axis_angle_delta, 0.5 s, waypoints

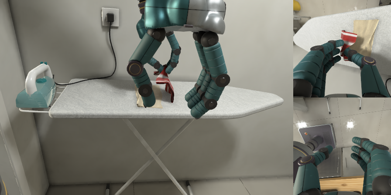R 503 182 1077, 1 0 -100, 99 -12 1, 75, tips 0 -53 232, 37 50 235, 0 50 235, -37 50 235. L 574 599 1030, 35 -3 -94, -93 7 -35, 12, tips 0 20 232, 37 -5 232, 0 -20 235, -37 -17 234. Camera 392 -201 1262, 12 89 -43, 99 -10 7

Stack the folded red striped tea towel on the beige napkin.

right position: 0.0 0.0 0.0; gripper: 7.5; thumb: 0.0 0.0 0.0; index: 0.0 0.0 0.0; middle: 0.0 0.0 0.0; ring: 0.0 0.0 0.0
left position: -6.6 0.3 -5.2; rotation: -0.15 -0.98 0.16 2.5; gripper: 0.0; thumb: 0.0 -0.7 -0.3; index: 0.0 0.0 0.0; middle: 0.0 0.7 -0.2; ring: 0.0 0.3 -0.2
